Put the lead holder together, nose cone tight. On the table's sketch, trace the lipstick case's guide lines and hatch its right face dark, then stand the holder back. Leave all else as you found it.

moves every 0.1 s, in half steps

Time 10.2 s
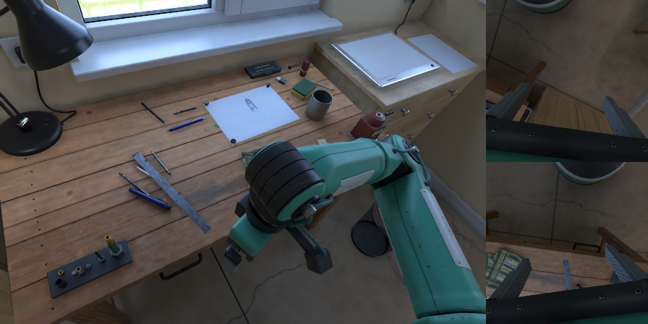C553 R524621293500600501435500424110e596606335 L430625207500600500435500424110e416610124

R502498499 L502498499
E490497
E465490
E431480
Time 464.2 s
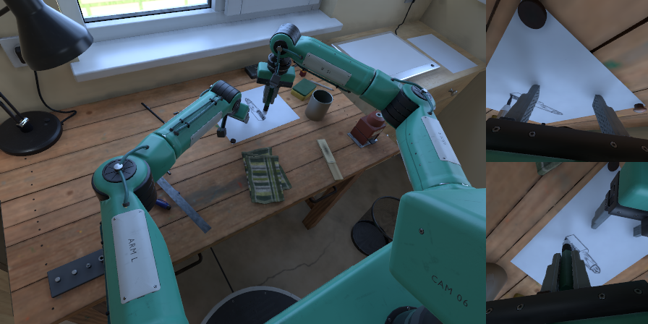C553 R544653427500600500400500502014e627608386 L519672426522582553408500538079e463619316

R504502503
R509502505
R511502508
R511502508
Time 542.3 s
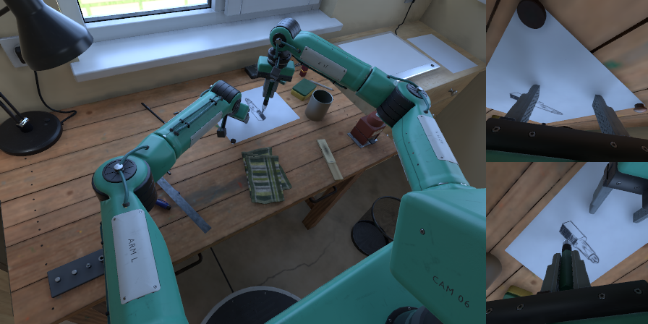C553 R544653435499600500400499502014e623608386 L519672426522582553408500538079e463619316

R502498500
R498492498
R485490490
R476490482
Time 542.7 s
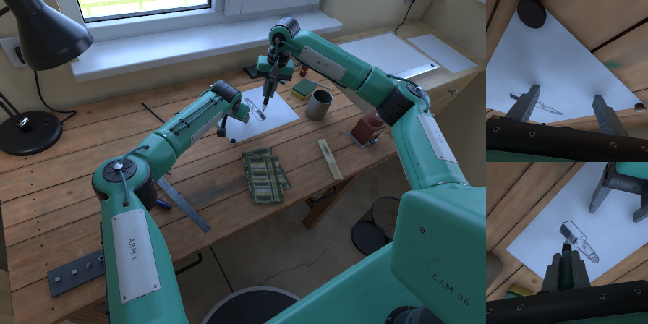C553 R544652435500600500400500502014e622607386 L519672426522582553408500538079e463619316

R480496483
R489502490
R497506495
R498508498
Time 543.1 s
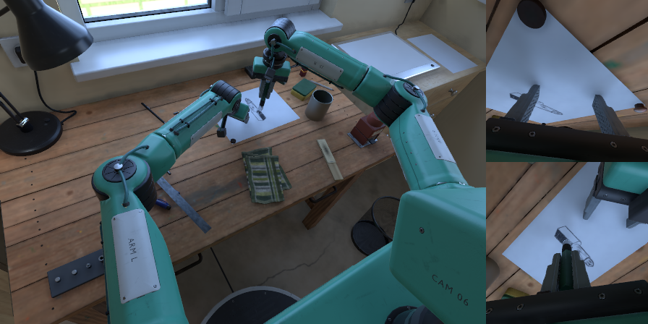C553 R541653433500600500400500502014e621608387 L519672426522582553408500538079e463619316

R500504500
R504502501
R508502503
R511502508
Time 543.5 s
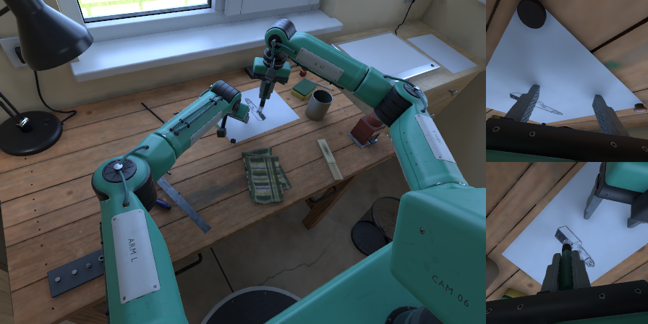C553 R542653433500600500400500502014e622608386 L519672426522582553408500538079e463619316

R511502508
R511502508
R511504508
R511504508
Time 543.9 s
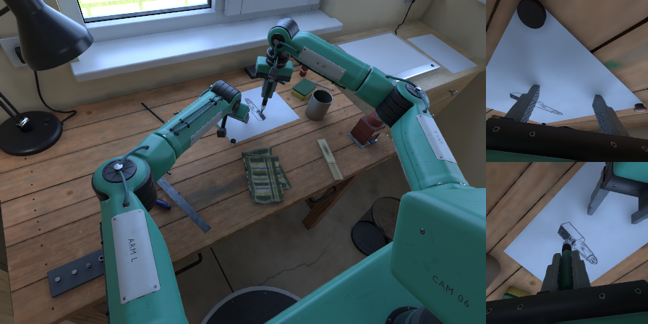C553 R544653435499600500400499502014e623608386 L519672426522582553408500538079e463619316

hold
hold
R502498500
R500492498
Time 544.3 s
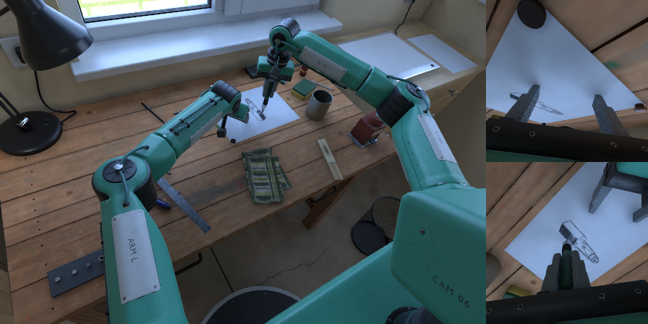C553 R544653435500600500400500502014e623608386 L519672426522582553408500538079e463619316

R487490490
R476492482
R480498485
R489502490
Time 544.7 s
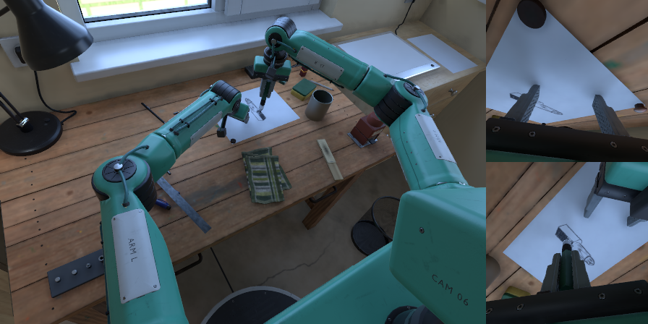C553 R541652433500600500400500502014e621607387 L519672426522582553408500538079e463619316

hold
hold
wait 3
R500502498
R500506498
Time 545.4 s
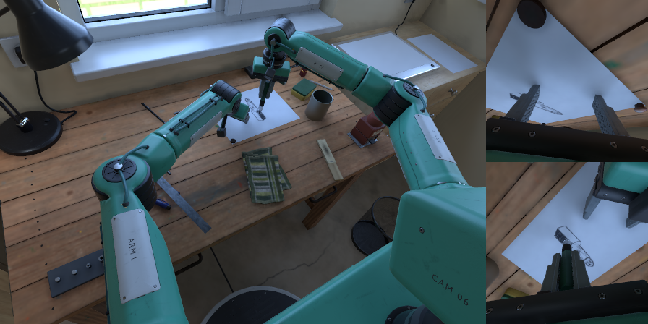C553 R541653433500600500400500502014e621608387 L519672426522582553408500538079e463619316

hold
R502502500
R508502503
R511502506
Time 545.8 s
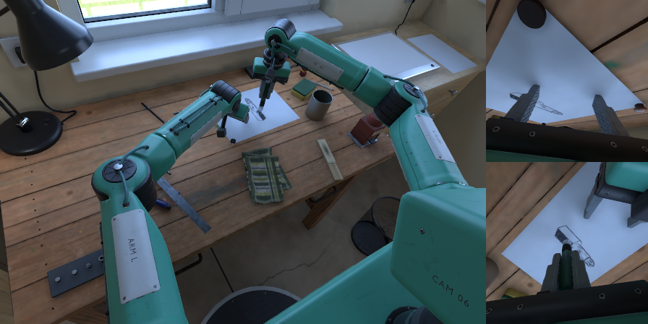C553 R541653433500600500400500502014e622608386 L519672426522582553408500538079e463619316

R511502508
R509502507
R511502508
R511502506
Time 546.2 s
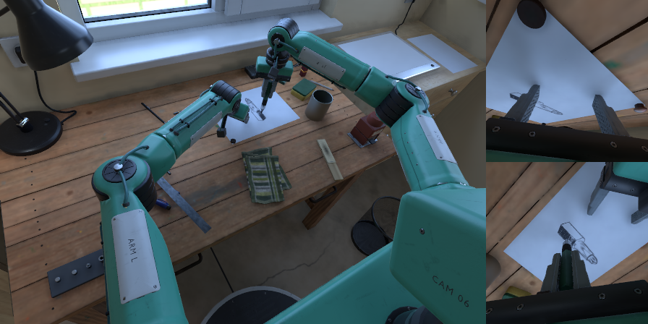C553 R544653435500600500400500502014e623608386 L519672426522582553408500538079e463619316

R508502503
hold
R500496500
R499490496
